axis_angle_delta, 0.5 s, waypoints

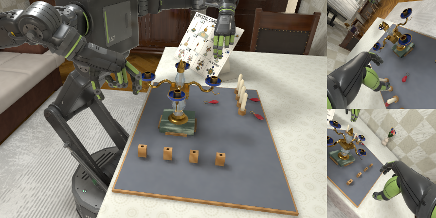R 372 -362 305, 14 11 -98, 77 61 18, 70, tips 15 4 124, 24 89 125, 6 89 125, -10 40 66, -21 39 60. L 454 175 253, 8 2 -100, -22 98 0, 66, tips 15 -7 124, 24 -88 125, 6 -88 125, -10 -40 66, -22 -39 59. Base. Camera 739 -794 616, -41 74 -54, 87 49 1

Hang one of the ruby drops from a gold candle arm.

right position: 0.1 0.0 -0.6; gripper: 7.0; thumb: 0.0 0.0 0.0; ring: 0.0 0.0 -0.1; little: 0.0 0.0 0.0
left position: 8.9 7.0 -4.3; rotation: 0.00 0.21 0.98 4.6; gripper: 5.2; thumb: 0.0 -0.8 0.0; index: 0.0 0.7 0.0; middle: 0.0 0.7 0.0; ring: 0.0 0.0 0.0; little: 0.1 0.0 0.0
base: 0.0 0.0 0.0
